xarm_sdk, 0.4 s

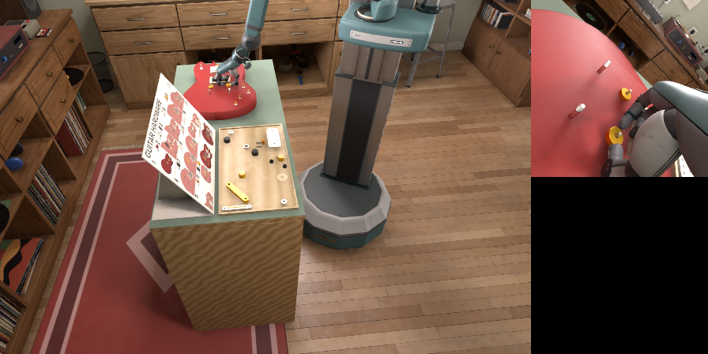R 220 -540 901, -5 -2 -100, 34 -94 0, 12, tips 15 28 107, 17 66 108, 7 44 74. Base. Camera 1381 178 1728, -63 -30 -72, -41 91 -2
arm.set_servo_cartesian([219.9, -539.6, 901.1, 180.0, 3.2, 19.7])
arm.set_gripper_position(108)
arm.move_thumb(15.0, 27.7, 106.6)
arm.move_index(17.3, 66.1, 108.1)
arm.move_middle(6.7, 43.5, 74.1)
base.move(0.0, 0.0, 0.0)

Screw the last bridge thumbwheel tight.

arm.set_servo_cartesian([230.3, -517.2, 901.9, 180.0, 3.2, 21.2])
arm.set_gripper_position(104)
arm.move_thumb(18.6, 28.0, 106.0)
arm.move_index(17.0, 66.2, 108.1)
arm.move_middle(6.6, 43.7, 73.6)
